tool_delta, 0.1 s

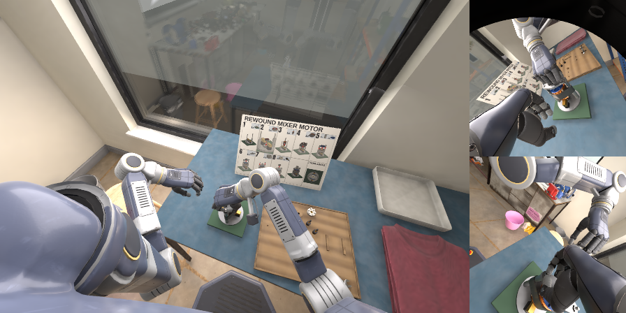R -31 632 261, 0 100 0, -100 0 9, 0, tips 19 38 105, 19 55 108, 7 44 72, -10 40 65, -21 40 58. L -159 610 319, 20 98 3, -97 21 -13, 19, tips 15 -30 125, 21 -64 125, 4 -65 126, -12 -65 122, -28 -67 109. Base. Camera 764, 0 77 63, 100 0 0

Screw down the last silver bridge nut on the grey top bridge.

R500500500500500500503t501496500i500506500m500500500r500500500l500500500 L500500500500500500500t500500500i500500500m500500501r500500500l500500500 B500500500
